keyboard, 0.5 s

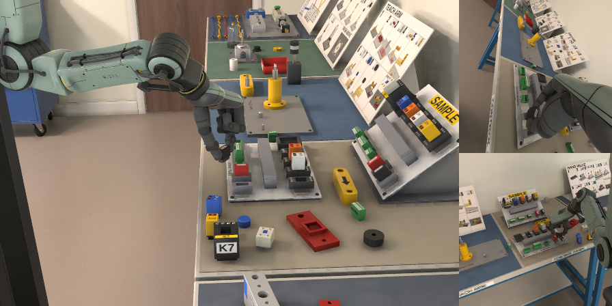R -26 506 1114, 17 98 -12, 59 0 81, 14, tips 19 33 148, 20 77 150, 8 54 76, -13 50 68. Base. Camera 595, -1 42 91, 100 3 0

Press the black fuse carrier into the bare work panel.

> d25 f3 s27 e34 x14 middle 0 0 -1 ring 0 1 0
